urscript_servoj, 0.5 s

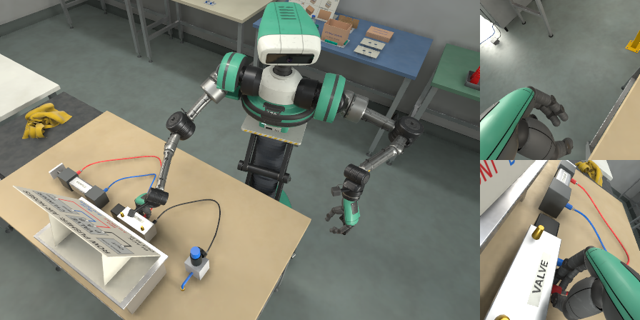R joints 56 31 -53 54 28 -102 130, 548 -391 49, 9 2 -100, -42 -90 -6, 8, tips 13 36 123, 25 58 126, 6 59 125, -10 43 56, -22 42 51. L joints 28 82 -27 121 67 -77 91, 428 329 207, -3 -43 -90, -63 -70 35, 25, tips 15 -27 125, 24 -67 126, 6 -67 126, -10 -40 66, -21 -40 59. Torso joints 324. Base. Camera 1096 160 1184, -64 -18 -74, -32 95 4
servoj([0.9783, 0.5421, -0.9334, 0.9349, 0.4943, -1.7832, 2.2630]) # right
rq_move(235) # right
set_thumb([0.013, 0.036, 0.123]) # right
set_index([0.025, 0.058, 0.126]) # right
set_middle([0.006, 0.059, 0.125]) # right
set_ring([-0.010, 0.043, 0.056]) # right
set_little([-0.022, 0.042, 0.051]) # right
servoj([0.4864, 1.4347, -0.4790, 2.1127, 1.1681, -1.3480, 1.5958]) # left
rq_move(189) # left
set_thumb([0.015, -0.027, 0.125]) # left
set_index([0.024, -0.067, 0.126]) # left
set_middle([0.006, -0.067, 0.126]) # left
set_ring([-0.010, -0.040, 0.066]) # left
set_little([-0.021, -0.040, 0.059]) # left
set_torso([0.324])
set_base([0.000, 0.000, 0.0000])

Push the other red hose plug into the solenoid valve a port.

servoj([1.0140, 0.5015, -0.9407, 0.8631, 0.4805, -1.7573, 2.2431]) # right
rq_move(255) # right
set_thumb([0.018, 0.057, 0.115]) # right
set_index([0.021, 0.045, 0.121]) # right
set_middle([0.006, 0.049, 0.120]) # right
set_ring([-0.010, 0.043, 0.055]) # right
servoj([0.4917, 1.4198, -0.4812, 2.1013, 1.1627, -1.3565, 1.5879]) # left
rq_move(190) # left
set_thumb([0.014, -0.028, 0.125]) # left
set_little([-0.022, -0.040, 0.059]) # left
set_base([0.000, 0.000, 0.0006])
